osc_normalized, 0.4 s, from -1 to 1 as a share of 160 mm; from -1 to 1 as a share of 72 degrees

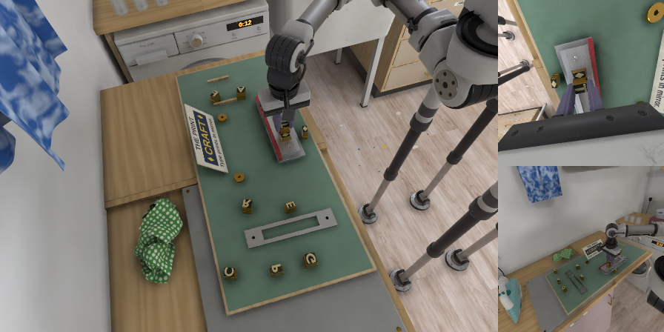R 582 -138 943, 0 0 -100, 100 0 0, 23. Base. Camera 760 387 1624, -7 -53 -84, -96 26 -8

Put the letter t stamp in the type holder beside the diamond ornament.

[0.003, 0.000, -0.050, 0.000, 0.000, 0.000, 0.66, 0.000, 0.000, 0.000]
